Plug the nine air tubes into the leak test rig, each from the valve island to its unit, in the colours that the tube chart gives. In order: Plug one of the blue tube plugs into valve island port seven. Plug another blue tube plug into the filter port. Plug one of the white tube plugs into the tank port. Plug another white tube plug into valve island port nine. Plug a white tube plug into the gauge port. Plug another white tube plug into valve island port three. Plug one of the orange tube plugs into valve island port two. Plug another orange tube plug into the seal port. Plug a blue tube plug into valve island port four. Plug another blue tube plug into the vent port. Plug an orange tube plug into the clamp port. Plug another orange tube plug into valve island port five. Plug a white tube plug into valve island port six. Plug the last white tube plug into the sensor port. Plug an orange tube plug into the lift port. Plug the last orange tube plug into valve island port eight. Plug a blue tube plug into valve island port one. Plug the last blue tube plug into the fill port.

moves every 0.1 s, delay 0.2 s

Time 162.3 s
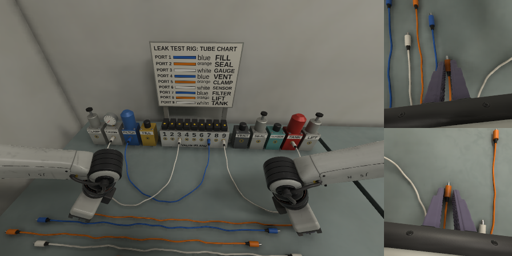C538 R579625300555584497495500400018e604529286 L413625309447585501504501600012e386537284 E500538

R503499500
R503500500
hold
hold
R500500499500500500482
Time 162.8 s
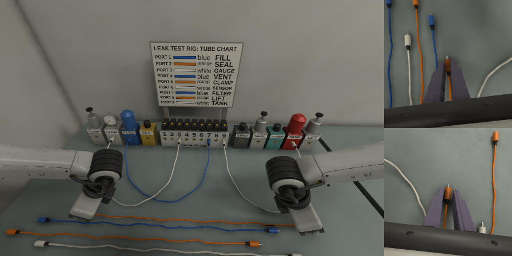C538 R580625300555584497495500400018e605529285 L413625309447585501504501600012e386537284 E500538

hold
hold
hold
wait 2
R499492501 L501492500
R498483502 L501484500500501500500
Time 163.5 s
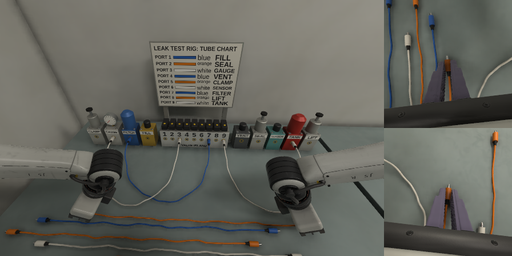C538 R580625300555584497495500400012e605529285 L413625309447585501504501600012e386537284 E500538

R497477503500499500500 L502478501500502500500
R498476504500498500500 L502476503500502501500
R498479506500495500500 L504477507500505501500
R497481509500491499500 L506479511500510500500
R496481517500487499500 L511480517500514500500
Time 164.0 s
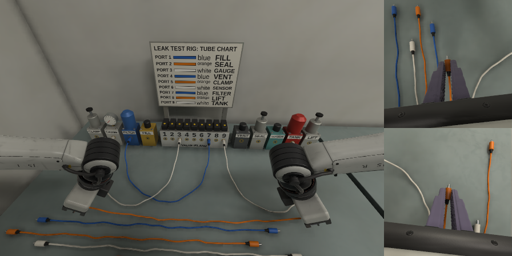C538 R579614302554584499499500400012e607524283 L414614311447584504509501600012e385532283 E500538

R496480525500484500500 L515481524500515500500
R497480533500483500500 L520482531500516500500
R497482539500482500500 L524483535500518500500
R495484542500482500500 L527484538500518500500
R494487543501482500500 L528486540500518500500
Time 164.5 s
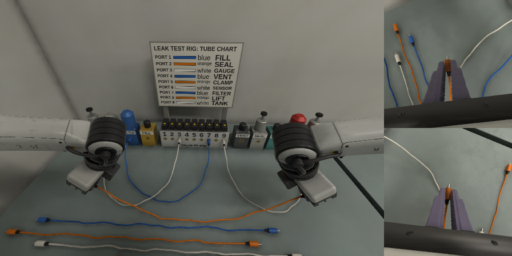C538 R577603317553584515528499404012e606518281 L423603325450585519538501593012e390526287 E500538

R495490543501482500500 L528489540501518500500
R495492541501482500500 L528490538501518500500
R496495536501481500500 L528493534501518500500
R496498530501481500500e503498497 L527497528501519499500
R495500524500482500500 L526501522501519499500
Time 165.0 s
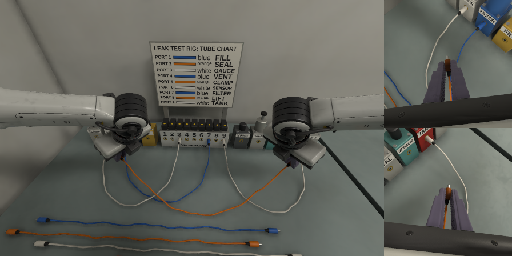C538 R574598340545584532559500419012e605517282 L439597346459584534566502575012e400524292 E500538

R493501520500482500500 L527503518500518500500
R492503518500482500500 L529504517500518500500
R492505517500482500500 L531504516500518500500
R492506516500482500500 L531504514501518499500
R493507515501482501500 L530506513500518499500
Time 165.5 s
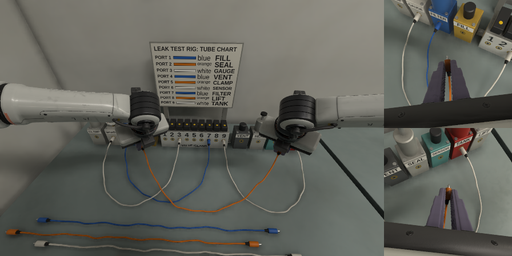C538 R571600351532584545583499444012e607518280 L454599357473584546588502548012e406525295 E500538

R494508515501482501500 L528509513500518500500
R495509516500482500500 L526511515500517500500
R494511516500483500500 L522512515500517499500
R495512516500484500500 L518512515501517499500
R496511515500485500500 L512511515501515500500
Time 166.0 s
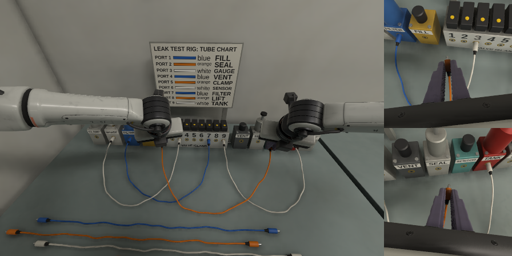C538 R567605360514584553597499475012e611521278 L469604365490585552599501517012e410528297 E500538

R497510515500487501500 L508510515500513500500
R499512515500491501500 L505511515500509499500
R500512515501495500500 L503513514500505499500
R499513514 L503515513
R499512513e491503509 L502513512
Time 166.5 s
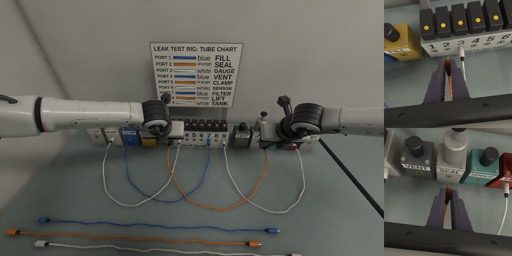C538 R566611368503584555600500495012e610525280 L474611373501585553600501496012e411533298 E500538

R500508507500500500500 L501508507
R500502502
hold
R500500500
hold
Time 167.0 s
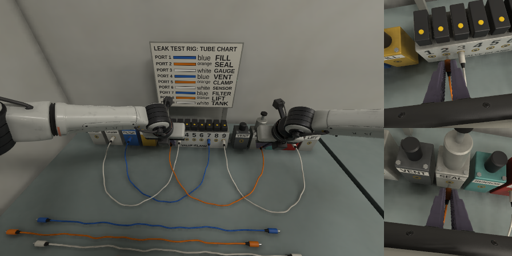C538 R565614372503583555600500495012e608526282 L475614376502584553600501496012e413535299 E500538

L500501501
L500501503
R500500501 L500501504
R500501503 L500501505
R501501505 L500501506
R501500506 L500500507
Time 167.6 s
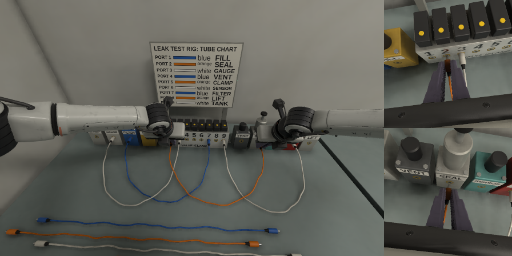C538 R566615372503583555600500495012e607526283 L474615378502585553600501496012e414536299 E500538

R501501506 L500500508
R500501507 L499500510
R501501508 L499500510
R501501509 L499499510
R501502509
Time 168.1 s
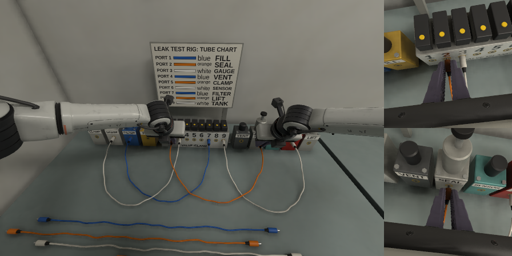C538 R566615375503584555600500495012e606527284 L474615380502585552600501496011e416536300 E500538

R501502510
hold
R500501506
hold
hold
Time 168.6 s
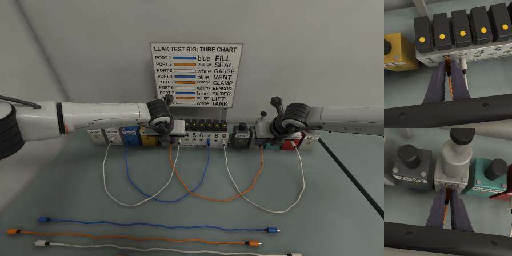C538 R566615376503584554600500495012e605527285 L474615380502585552600500496011e416537300 E500538

R500501504 L499499506
R500501502 L499500504
R500501500 L499500502
R500501498 L498500500
hold
R500501498 L498500500
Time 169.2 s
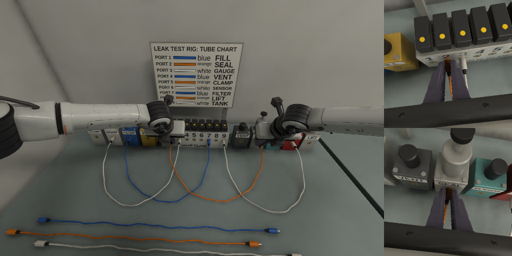C538 R566615375503583555600500495012e606527284 L474614380502585553600500496011e415536299 E500538

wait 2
R500501498499500500515 L498500500500499501514
R500501498499500500508 L498500500500499501508
hold
L498500500500500500500
hold
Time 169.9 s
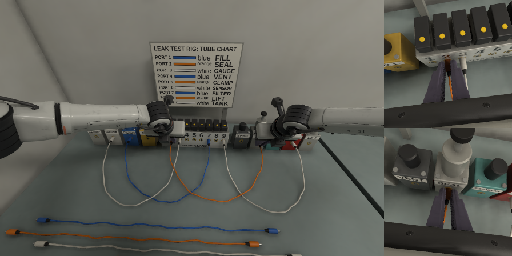C538 R566615375503583555600500495015e606527284 L474615380502585553600501496011e415536299 E500538

hold
hold
hold
hold
R500492496 L500492495e498490499
R500485491 L500484490
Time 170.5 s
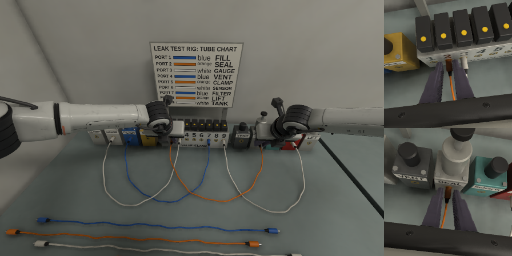C538 R566615375503584555600500495020e606527284 L474615380502585553600501496019e415536299 E500538

R500480486 L500478487
R499479484500501500500 L500480485500499500500
R499484484500505500500 L498485484500495500500
R500490482500509500505 L495491482500491500505
R499493479499513500500 L487494479499487500500
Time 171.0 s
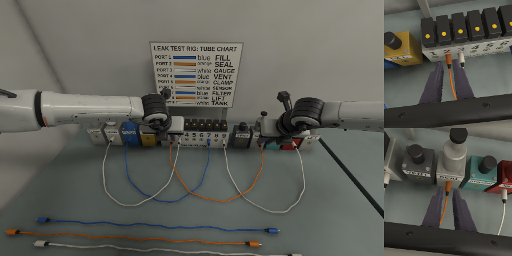C538 R566606368505583555600500492020e611522279 L474605373500584554600501499019e411529298 E500538

R498494476499516500500e496491501 L479495477499484500500
R497494474500517500500 L470495475500483500500
R497495474500518500500 L463495474500482501500
R495495474500518500500 L458494474499481501500
R493495473499518500500 L455496474499481500500
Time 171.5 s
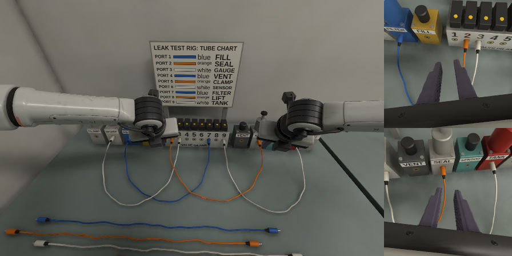C538 R565602355520583552593500464025e609518279 L460601359485584552596500528024e404525295 E500538

R492495472499519500500 L453497475499481500500
R492496471499519500500 L453498475499481501500
R494498471500518499500 L455498474499482501500
R495500471500518499500e483494511 L456498472500482500500
R495501470499519500500 L457499470500481500500
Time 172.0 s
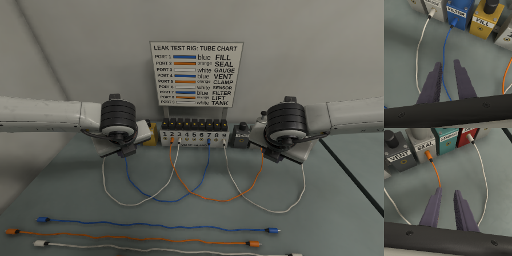C538 R561599339536583542575500434025e602516284 L436599345468585543581501559024e391524287 E500538

R495502469499519500500 L457502469499481501500
R494503466500518500500 L457504467499481501500
R492504463500518500500 L457505465500481500500e477503476
R491505463500519500500 L457506463500482500500
R491507463499519500500 L457507464499482501500
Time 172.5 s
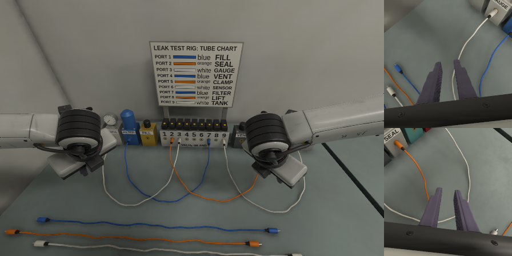C538 R558600321548583527548500412025e594515290 L412600327455584530555500583024e377525274 E500538

R492509464499518500500 L458509466499481501500
R493510467500518500500 L462510469499481500500
R494511471500518500500 L468511472499482500500
R495511477499517500500 L475511477500483501500
R497511485499516500500e494506504 L484511485500485501500
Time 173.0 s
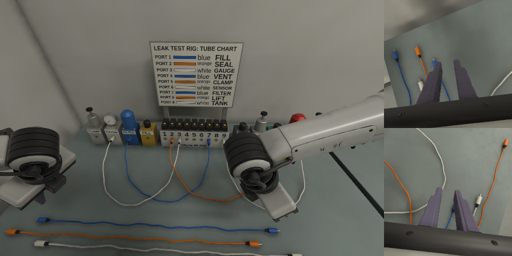C538 R554605302555583509516500401025e586520295 L391606309448585512524501597024e367530259 E500538

R498512491500513501500 L491512491500487500500
R499514495500508501500 L496515496499491500500e503501507
R499518497500504500500 L498517499
R499521499 L500519500500499500500
R500520501 L501520500
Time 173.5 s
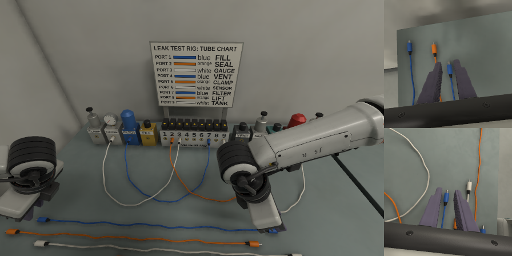C538 R552613297555583497495500400025e583525297 L386613304446584501504501600024e367533260 E500538

R500512501 L501513501
R500504500
hold
hold
R501504500 L500503500
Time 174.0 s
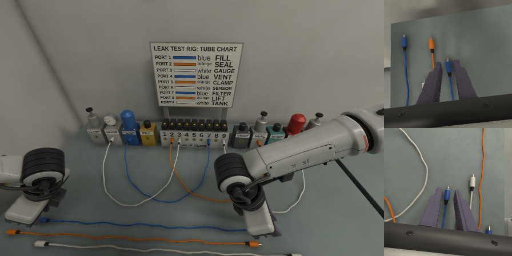C538 R552619297555583497495500400025e582528298 L386619304447584501504501600024e367535261 E500538

R502508500 L500507500
R501510500 L500510500
R500510501 L500510500
R500510501 L500509500
R500508501 L500508500
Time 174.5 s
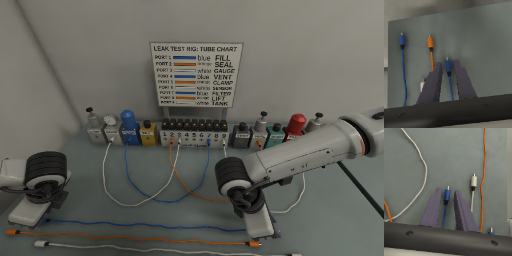C538 R553623297555583498495500400025e582531298 L386623304447585501504501600024e368536262 E500538

R500504500
L500501501
R500500500
hold
R500500500500501500500
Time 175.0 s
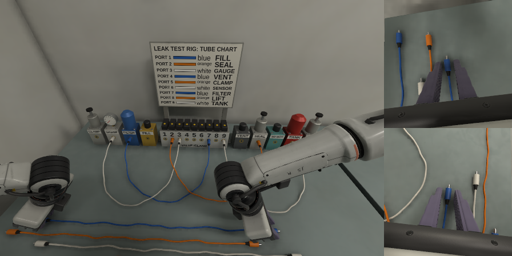C538 R553625297555583498496500400025e582532298 L386625304447585501504501600024e368537263 E500538

hold
R500501500 L501500499
R499503500 L501501499
R498503500500500500475 L501501499500500500475
hold
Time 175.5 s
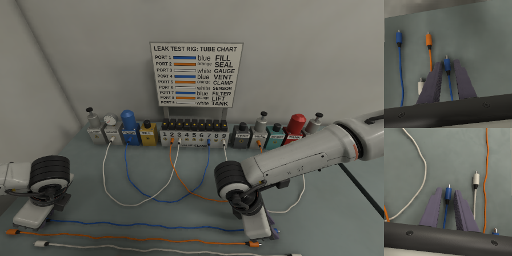C538 R553625297555583497495500400025e581532298 L386625304447585501504501600024e368537263 E500538

hold
hold
hold
hold
hold
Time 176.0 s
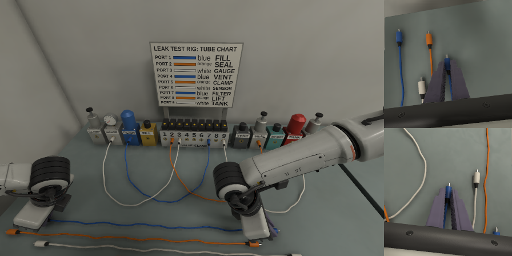C538 R552626297555583497495500400011e581533299 L386625304447585501504501600011e368537263 E500538

hold
R500493500 L500493501500501500500
R500485500500499500500 L500485502
R499480501 L501479503500501500500
R499479502 L502478504
R499481504499498500500 L503481505500503501500
R499483506500495500500 L505484507500506501500
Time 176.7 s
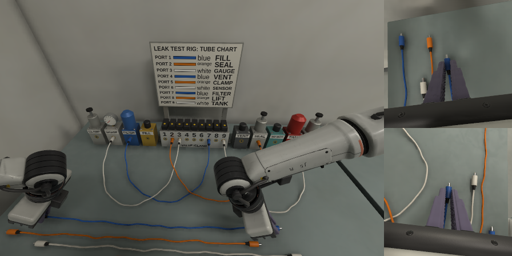C538 R552619298555584498496500400011e582528298 L387618305447585502505501600011e367534261 E500538

R499484511500491500500 L510484512500509500500e503491504
R499485517500489499500 L515484516500511500500
R499485524500487499500 L520485521500512500500
R499484530500486500500e501485497 L525486525500513500500
R500484536500485500500 L529486532500514500500
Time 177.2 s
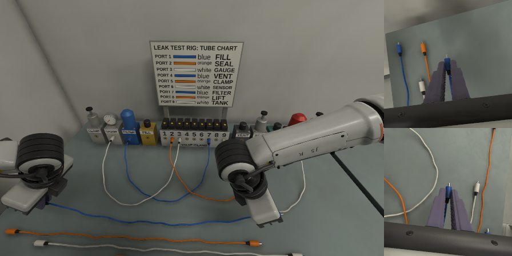C538 R552610303555584504508500400011e583523297 L391609310447584509518501598011e369530263 E500538

R501484540500485500500 L533487536500514500500
R500486542501485500500 L535487538500514500500
R499487543501485500500 L536487537500514500500
R500489543501484500500 L538489537501514499500
R500491541500484500500 L538492537501515499500
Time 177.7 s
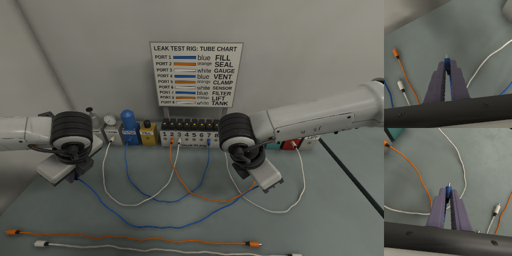C538 R551602325551583520537499407011e585517294 L409601330451584523545502589011e382525279 E500538

R500494535500484500500 L539495536501515500500
R500496530501485500500 L539497533501514500500
R500498525501485500500 L539498526500515499500
R499500520500485501500 L538498519500515499500
R497502516500484501500 L538500516501516500500
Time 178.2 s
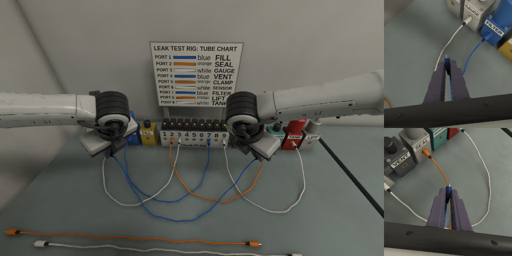C538 R551598345544583534562499422011e588516293 L430598349459584535567501574011e396524290 E500538

R498504514501484500500 L540501515501516500500e520498510
R498505513501485500500 L542503513500516500500
R499505512500485500500 L544504512500515499500
R499505511500485500500 L547505510500515499500
R498506511500485500500e510501494 L548505509501516500500
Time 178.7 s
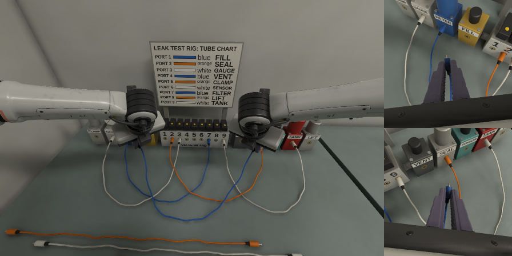C538 R550599353532583545582500443011e593517291 L452599358471584545586502551011e408524296 E500538

R498507511500485500500 L546507508501516500500
R498508511500485500500 L543508509500516499500
R498509510500485500500 L538509510500516499500
R497509511500486501500 L532511511500515500500
R497509512500487501500 L526511511500514500500
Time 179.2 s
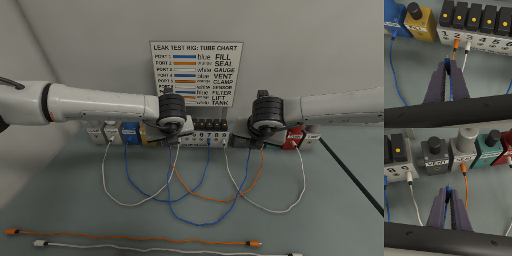C538 R549603359518583552595499469011e598519288 L477602363486585552597501524011e420527300 E500538

R498510512500488500500 L521510510500513499500
R498510512500489500500 L514509510501512499500
R499510512500490500500 L507509511501510500500
R500511512500494500500 L503511512500506500500
R500513512 L501513512
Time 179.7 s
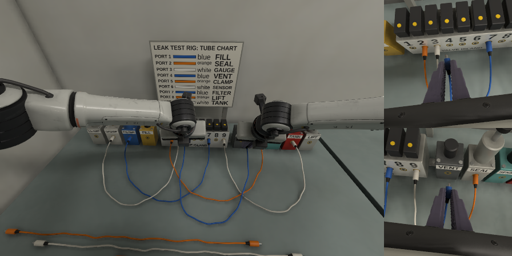C538 R548608366505584555600500492011e601523287 L489607369499584554600501500011e424531301 E500538

R500514511 L501514511
R501512510 L500513509
R501507505 L501507505
L500502502
hold
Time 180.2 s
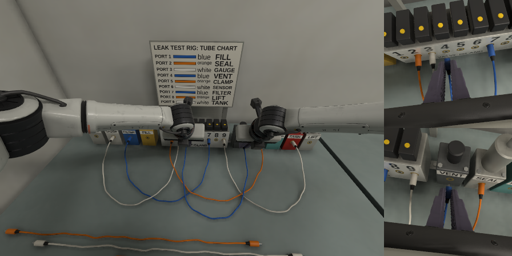C538 R548615372503584555600500495011e598527290 L490614375501585553600501496011e426536302 E500538

hold
L500500501
L500499503
R500500502 L500499504
R500500503 L500500505
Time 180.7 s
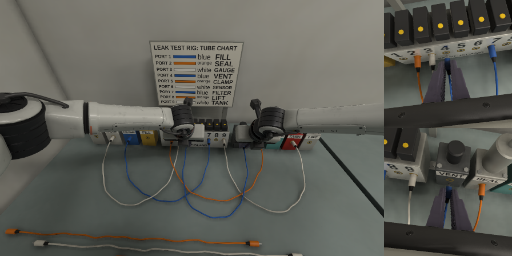C538 R548615372503584555600500495011e598527290 L490614375501584554600501496011e427536302 E500538

R500500505 L500500506
R500500506 L500499507
R500500507 L499499509
R500500507 L499498510
R500500508 L500498510
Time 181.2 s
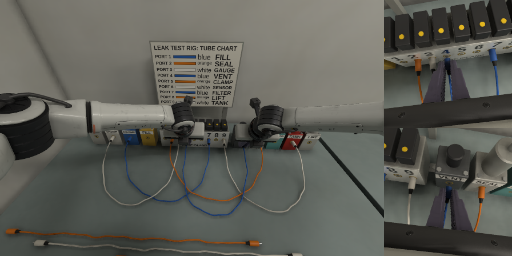C538 R548615374503584555600500495011e597527291 L490614377501585552600501496011e428536302 E500538

R500499510 L500498510
R500499510 L500499508
R500499510
R500499508
hold
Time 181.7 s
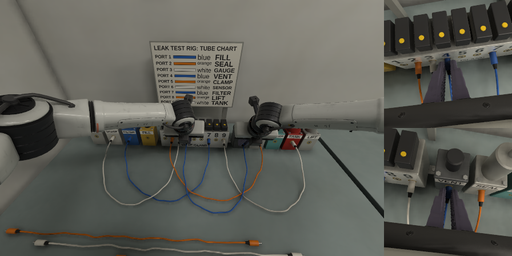C538 R548615376503584553600499495011e596528292 L490614379501585552600501497011e429537303 E500538

hold
R501499505 L500499505
R501500502 L500499503
R500500500 L499499501
R500500498e501496499 L499499500
L499499499
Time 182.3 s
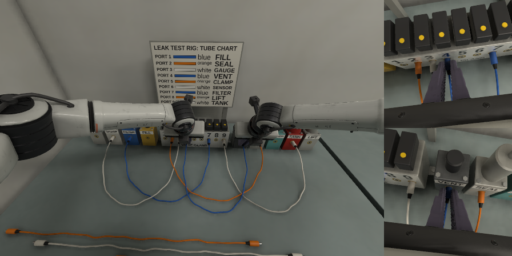C538 R548615376503584554600500495011e596527291 L490614378501585553600501496011e428536302 E500538

R500500498
R500500498500500500500
hold
R500500498500500500515 L499499499500500500514
R500500498500500500509 L499499499500500500509
